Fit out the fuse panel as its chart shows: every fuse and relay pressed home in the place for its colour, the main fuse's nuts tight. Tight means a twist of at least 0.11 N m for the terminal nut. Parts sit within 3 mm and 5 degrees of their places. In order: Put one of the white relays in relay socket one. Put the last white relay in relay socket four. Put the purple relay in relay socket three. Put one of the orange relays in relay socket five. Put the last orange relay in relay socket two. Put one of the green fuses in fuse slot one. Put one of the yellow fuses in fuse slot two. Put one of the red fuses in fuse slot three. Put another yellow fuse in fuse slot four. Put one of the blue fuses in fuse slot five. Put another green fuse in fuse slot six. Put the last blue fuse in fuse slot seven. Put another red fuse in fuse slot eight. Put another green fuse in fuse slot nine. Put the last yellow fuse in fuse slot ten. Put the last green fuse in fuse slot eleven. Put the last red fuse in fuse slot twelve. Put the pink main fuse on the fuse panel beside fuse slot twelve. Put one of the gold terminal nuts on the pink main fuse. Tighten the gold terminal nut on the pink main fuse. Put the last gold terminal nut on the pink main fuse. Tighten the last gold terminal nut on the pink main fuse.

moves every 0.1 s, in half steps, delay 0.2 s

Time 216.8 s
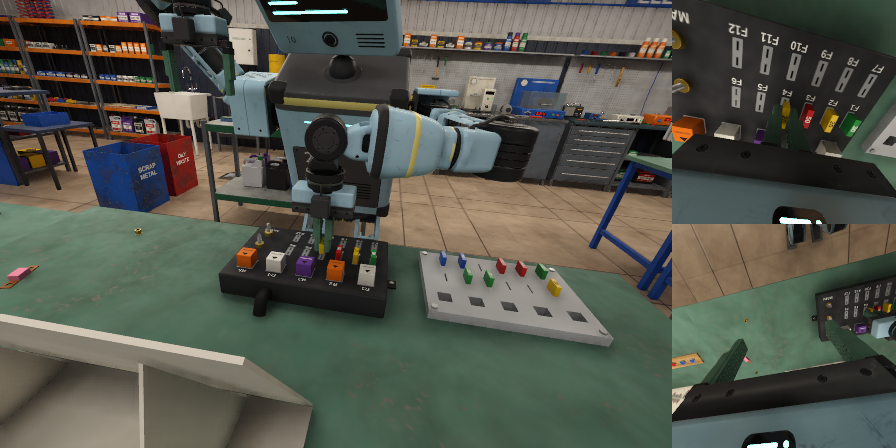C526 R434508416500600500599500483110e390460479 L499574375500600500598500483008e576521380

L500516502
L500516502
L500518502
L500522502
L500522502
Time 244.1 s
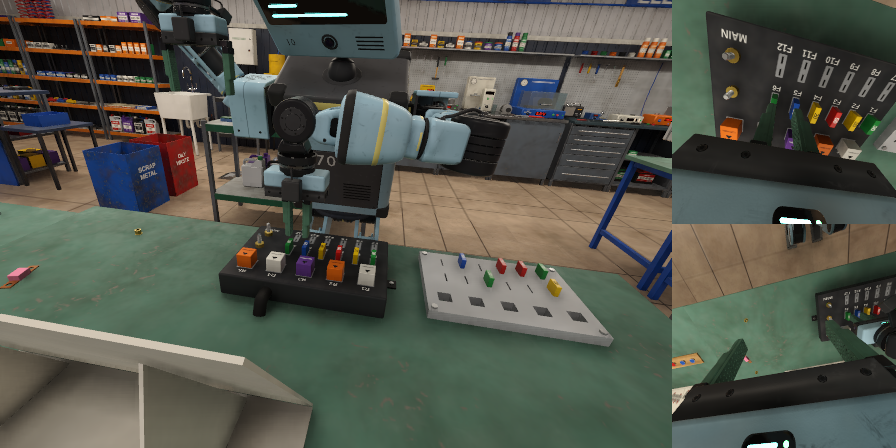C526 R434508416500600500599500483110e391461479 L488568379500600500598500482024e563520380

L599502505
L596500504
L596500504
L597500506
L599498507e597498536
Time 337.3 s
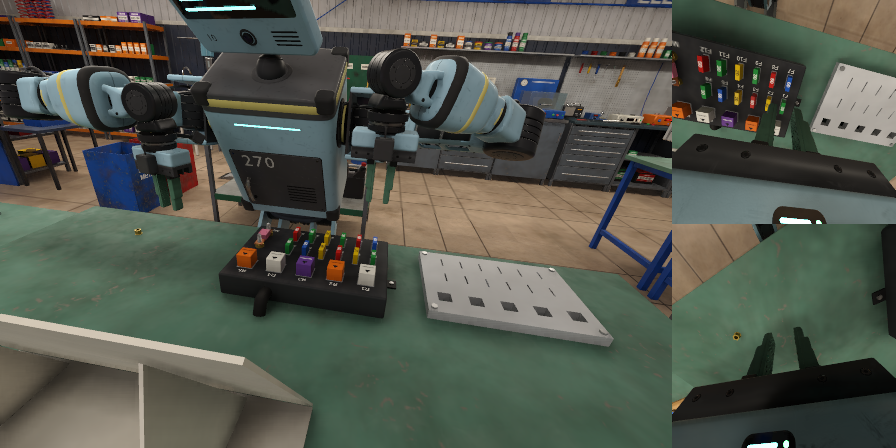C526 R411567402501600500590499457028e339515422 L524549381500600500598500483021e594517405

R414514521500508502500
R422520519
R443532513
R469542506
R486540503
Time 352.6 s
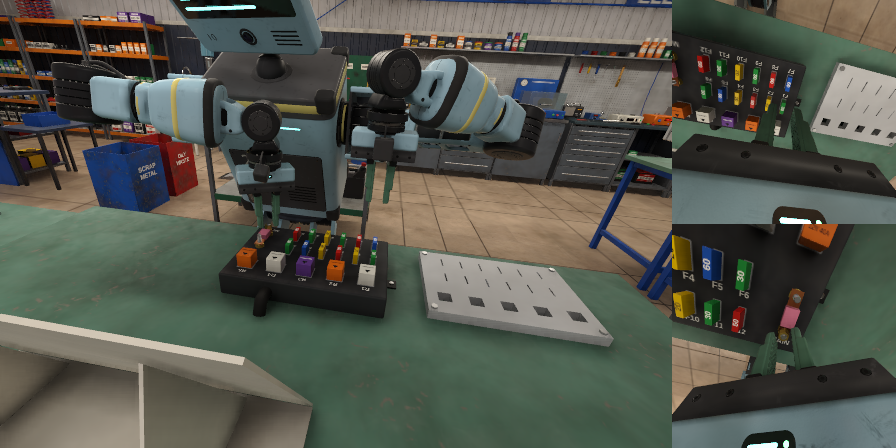C526 R468571395500600500407500462021e391510394 L524549381500600500598500483021e594517405

R500500500500402500500
R500500500500394500500
R500500500500392500500
R500500500500392500500e502506500
R500500500500390500500
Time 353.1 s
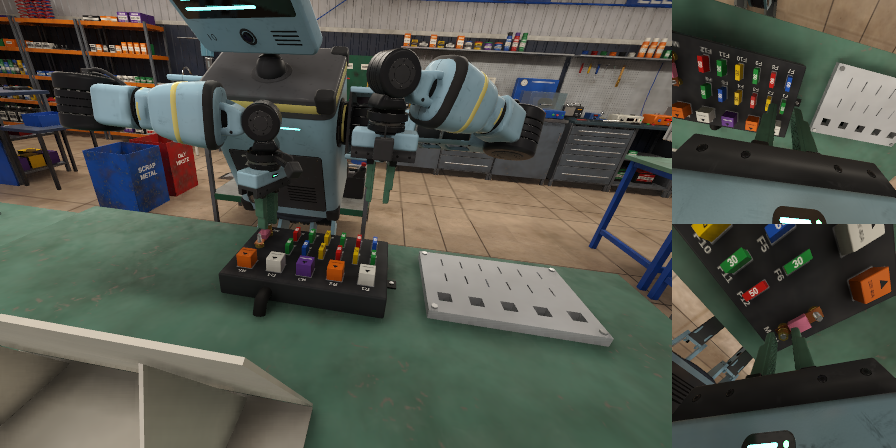C526 R468571394500600500464500407021e391513394 L524549381500600500598500483021e594517405

R502500498500390500500
R502502498500392500500
R502500500500392500500
R500500500500390500500
R500500500500392500500
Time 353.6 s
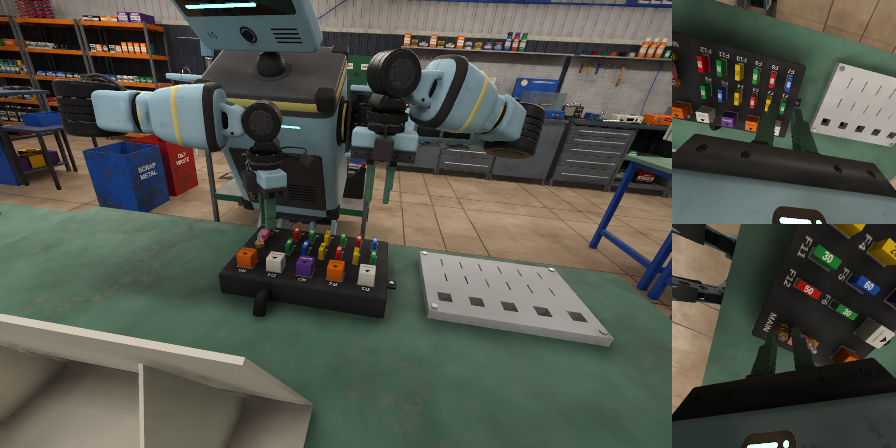C526 R469571394500600500560500420021e391516394 L524549381500600500598500483021e594517405

R500500500500390500500
R500500500500390500500e500502500
R500500500500390500500
R500500500500392500500
R500500500500394500500
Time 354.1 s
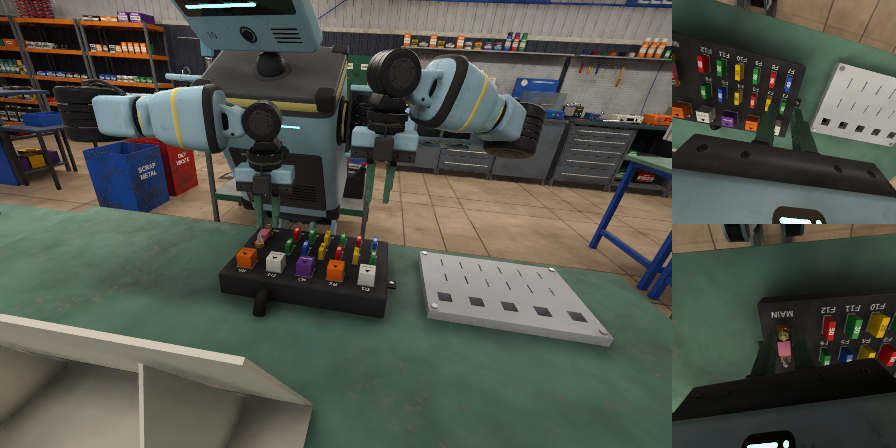C526 R469571394500600500600500508021e391518393 L524549381500600500598500483021e594516405

R500500500500414500500
R500500500500438500500
R500500500500466500500
hold
hold
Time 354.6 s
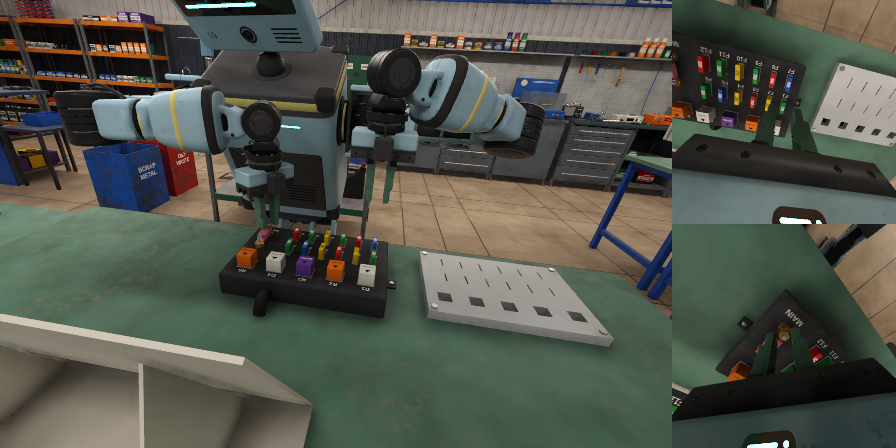C526 R469571394500600500565500576021e391519393 L524549381500600500598500483021e594516405

hold
R500500500500500500493
hold
R500500500500500500495
hold
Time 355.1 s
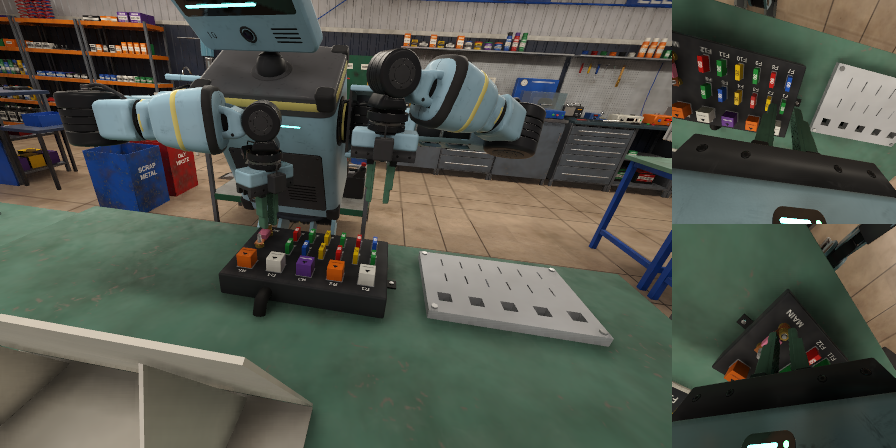C526 R469571394500600500564500577014e391520393 L524549381500600500598500483021e594516405

hold
R500500500500502502496
R500500500500502502496
R500500500500500500500
hold
hold
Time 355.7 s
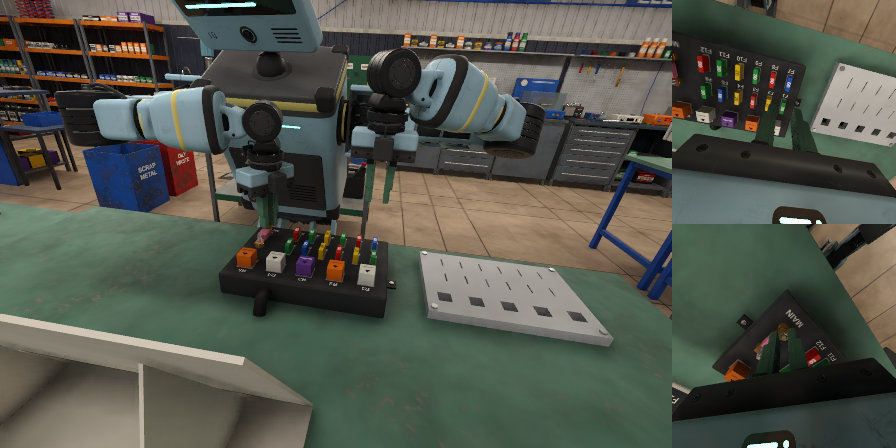C526 R469571395500600500564500577012e392519393 L524549381500600500598500483021e594516405

R500500500500512500500
R500500500500536500500
R500502500500558500500
R500502500500572500500
R500502500500578500500
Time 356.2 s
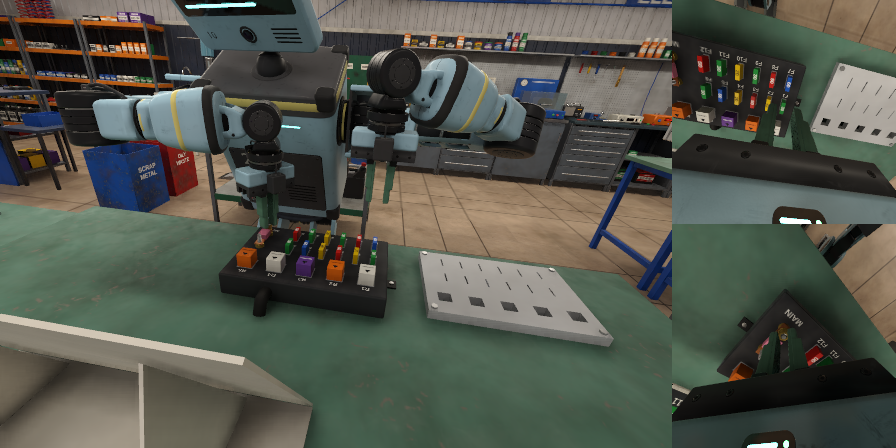C526 R469571395500600500573500568012e392519393 L524549381500600500598500483021e594516405

R500502500500578500500
R500502500500578500500
R500502500500580500500
R500502500500580500500
R500502500500580500500
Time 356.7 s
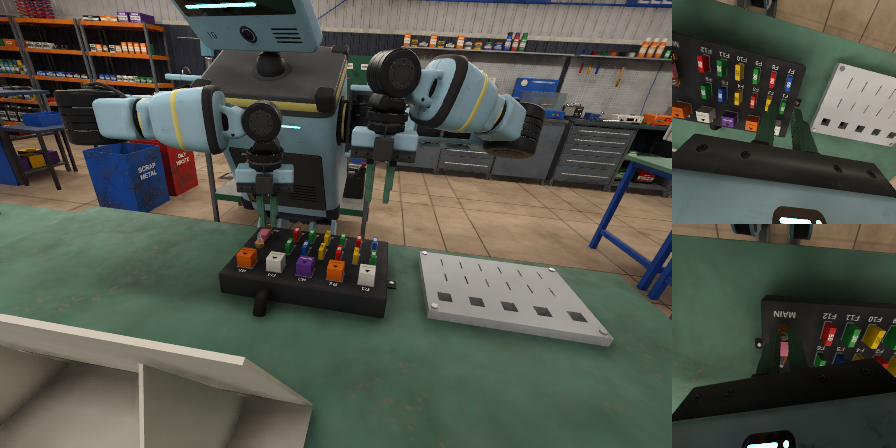C526 R469571394500600500600500505012e391519393 L524549381500600500598500483021e594516405

R502500500500580500500
R502500500500580500500
R502502500500578500500
R502502500500578500500
R502502500500580498500
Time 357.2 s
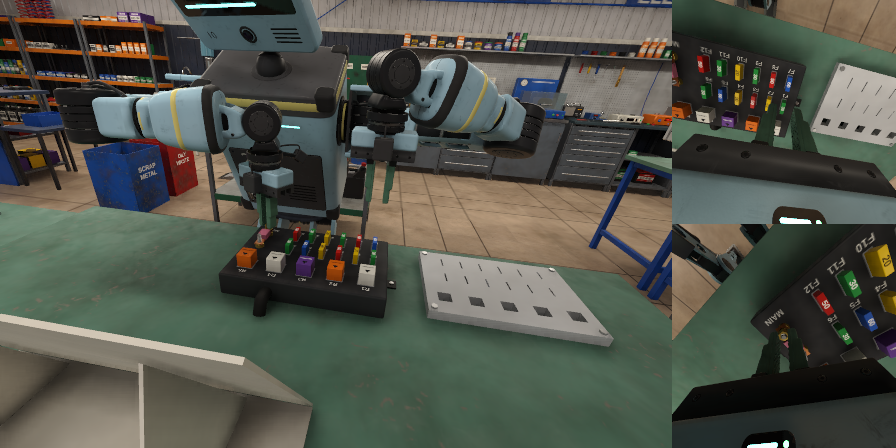C526 R468571394499600500576501436012e392518393 L524549381500600500598500483021e594516405

R502502500498580498500
R502500500498580500500
R502500500500580500500
R502502498500580500500
R502502498500580498500
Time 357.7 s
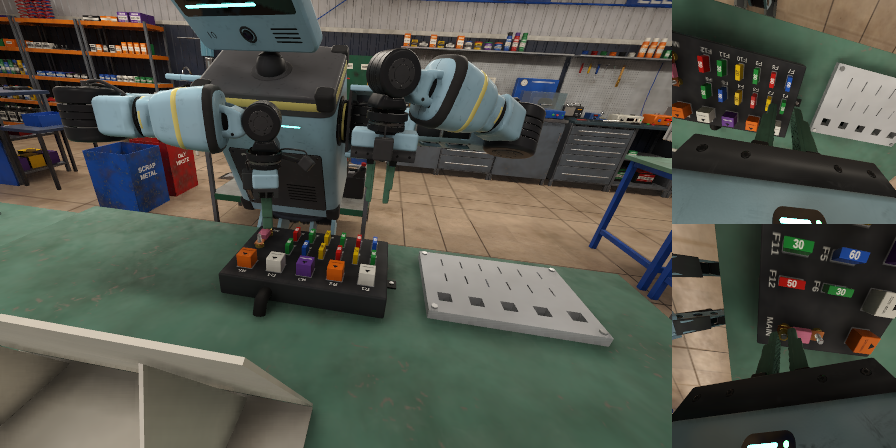C526 R468572394500600500513500401012e391518393 L524549381500600500598500483021e594516405

R502502498500580498500
R502502498500580500500
R502502498500580500500
R502502498498580500500
R502502498498580500500
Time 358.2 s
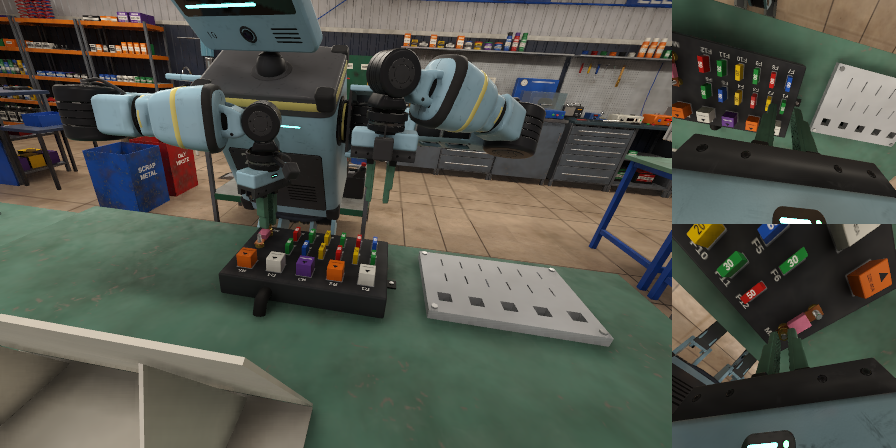C526 R468572395500600501443501418012e391517393 L524549382500600500598500483021e594516405

R502502498498580500500
R501502496500580500500
R501500496500580500500
R501500496498580500500
R501502496498580500500
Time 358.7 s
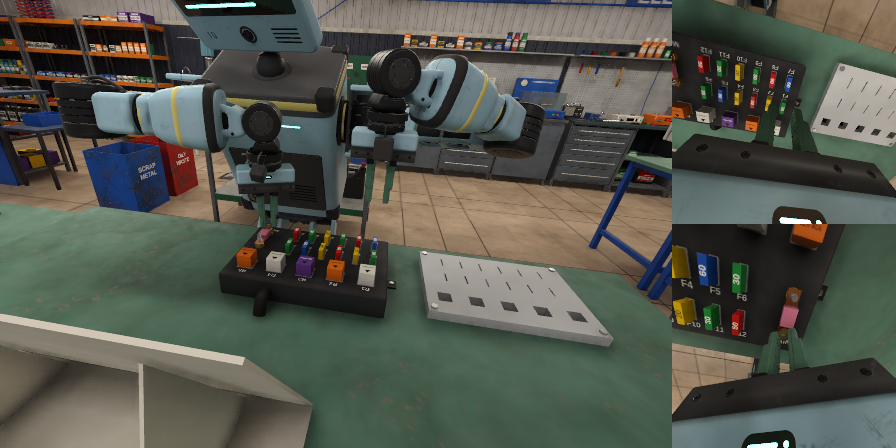C526 R468572395500600501402500478012e391516394 L524549382500600500598500483021e594516405

R501502496498580500500
R499502496500580500500
R499502496500580500500
R499502496498580500500
R499502496498578500500
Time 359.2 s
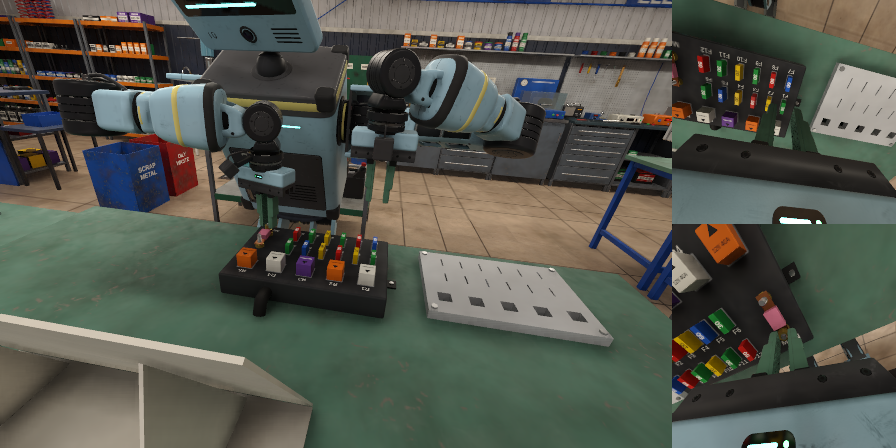C526 R468572395500600501413500550012e391515394 L524549382500600500598500483021e594516405

R499502496498568500500
R500500498500554500500
R500502498500530500500
R500502498500510500500
hold
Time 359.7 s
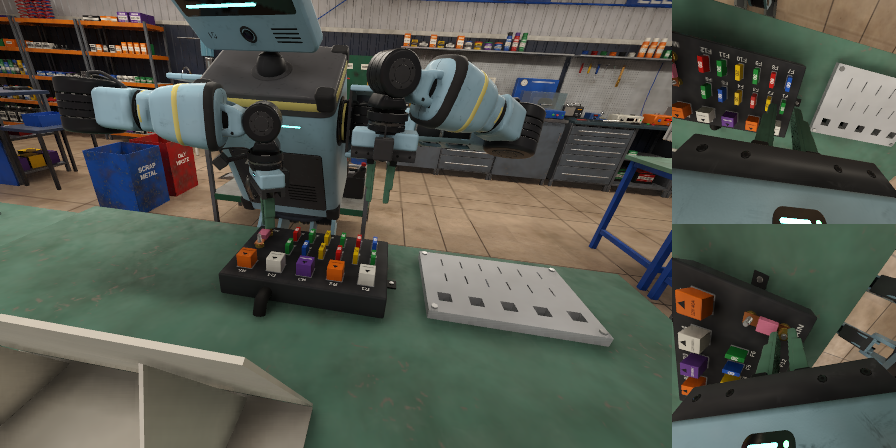C526 R469572395500600500461500592012e391514394 L524549382500600500598500483021e594516405

hold
R500502498500498500515
R500502498500498500509
hold
hold
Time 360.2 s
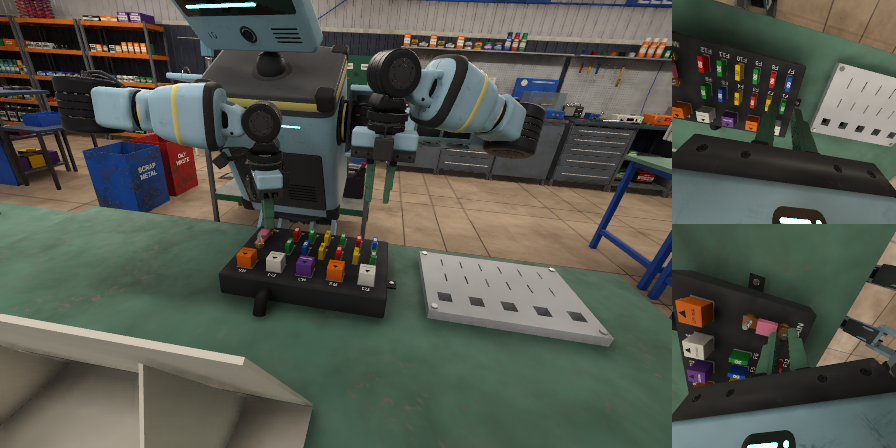C526 R469572395500600500466500594021e391514394 L524549381500600500598500483021e594516405

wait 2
R500498500
R498496500500496500500
R498496500498476500500
R500498500498452500500
R500500500500424500500
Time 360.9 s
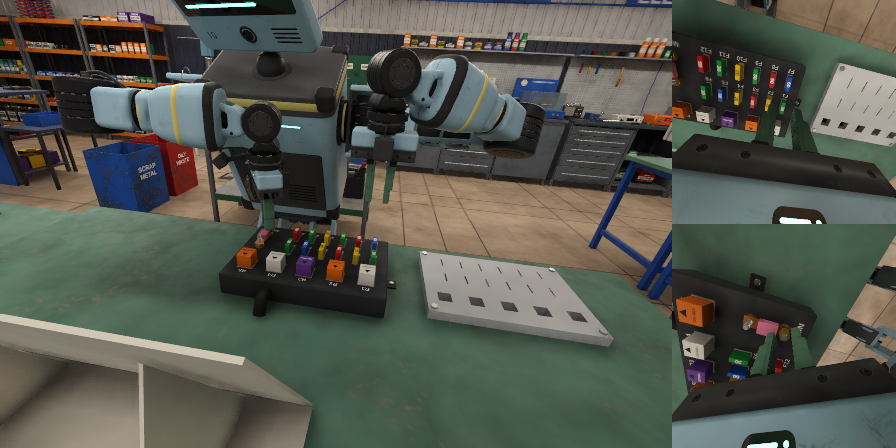C526 R468572395500600500464500593021e391514394 L524549381500600500598500483021e594516405

R500502500500402500500
R500502500500394500500
R500500500500392500500
R500500500500392500500
R500500500500392500500
